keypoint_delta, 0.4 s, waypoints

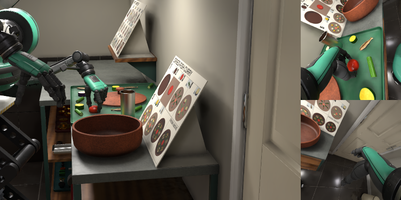R -289 335 1197, 1 100 0, 100 -1 -9, 96, tips 15 -12 123, 21 106 124, 4 106 125, -13 107 122, -28 104 102. L -228 557 1875, -1 100 -1, -70 0 71, 25, tips 15 -18 124, 16 -74 126, 6 -44 65, -10 -41 58, -22 -41 53. Base. Camera 582, 0 27 96, 100 0 0

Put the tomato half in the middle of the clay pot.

R500500500t500500500i500500500r500500500 L508459462512499490490499510t501489498i501512498m500499498r500500499l500499499 B500500500
